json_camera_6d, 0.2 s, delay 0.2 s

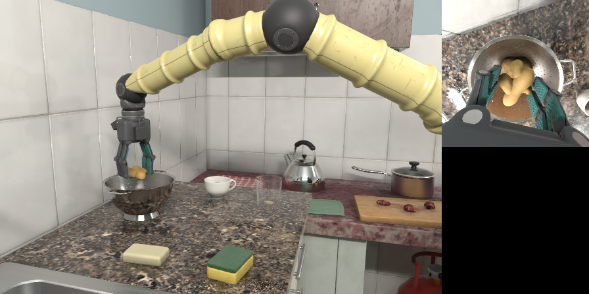R -246 66 1063, 0 98 18, 78 -12 62, 64. Camera 388, 0 -98 -18
{"arm": {"position": [-0.246, 0.066, 1.063], "rotation": [-0.626, -0.143, 0.766, 0.779, -0.115, 0.616], "gripper": 0.064}}

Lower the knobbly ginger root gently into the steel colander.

{"arm": {"position": [-0.245, 0.096, 1.069], "rotation": [-0.626, -0.144, 0.766, 0.780, -0.115, 0.616], "gripper": 0.050}}
